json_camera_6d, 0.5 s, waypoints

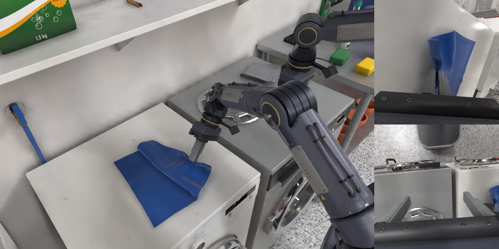R 311 -68 854, 3 75 66, -75 45 -48, 110. L 23 109 937, -40 90 19, -56 -8 -82, 5. Camera 757, -3 -75 -66
{"right": {"position": [0.311, -0.068, 0.854], "rotation": [0.657, 0.479, -0.582, -0.753, 0.453, -0.478], "gripper": 0.110}, "left": {"position": [0.023, 0.109, 0.937], "rotation": [0.725, 0.433, -0.536, -0.562, -0.078, -0.824], "gripper": 0.005}}

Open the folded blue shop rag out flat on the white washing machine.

{"right": {"position": [0.311, -0.068, 0.855], "rotation": [0.657, 0.479, -0.581, -0.753, 0.452, -0.478], "gripper": 0.110}, "left": {"position": [0.076, 0.090, 0.990], "rotation": [0.725, 0.431, -0.537, -0.563, -0.078, -0.823], "gripper": 0.000}}
